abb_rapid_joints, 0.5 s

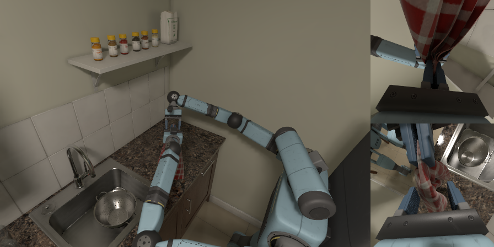R joints 94 17 -70 51 -65 106 -81, 731 -119 1281, -32 47 -82, 82 57 0, 62. L joints 83 23 -74 94 36 -20 42, 696 -69 1315, 58 -82 0, 81 57 9, 4. Torso joints 349. Camera 200 655 1921, 42 -72 -54, -84 -53 6
T_ROB_R: MoveAbsJ [93.8,16.7,-69.8,50.5,-64.8,106.4,-81.2], vmax, fine, tool0;
T_ROB_R: g_MoveTo 62.2;
T_ROB_L: MoveAbsJ [83.4,22.9,-74.4,94.0,36.2,-20.0,41.6], vmax, fine, tool0;
T_ROB_L: g_MoveTo 4.4;
Set_torso [349.1];

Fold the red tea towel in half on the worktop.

T_ROB_R: MoveAbsJ [93.0,16.9,-70.4,46.3,-66.1,107.3,-86.0], vmax, fine, tool0;
T_ROB_L: MoveAbsJ [83.4,23.0,-74.4,94.0,36.2,-20.0,41.6], vmax, fine, tool0;
T_ROB_L: g_MoveTo 0.0;
